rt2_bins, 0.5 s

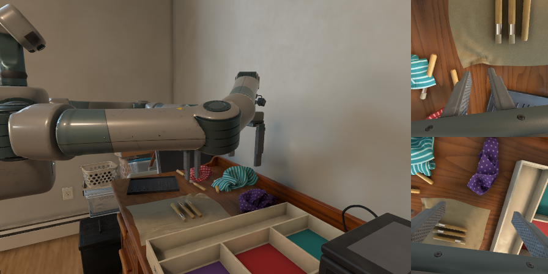R 700 -260 202, 0 0 -100, 0 -100 0, 128. L 605 -56 85, 0 -1 -100, -100 -3 0, 33. Base. Camera 158 -876 423, 52 84 -18, 85 -52 2

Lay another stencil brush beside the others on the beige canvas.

0 128 128 128 128 128 128 0 167 163 114 129 128 133 190 128 128 128
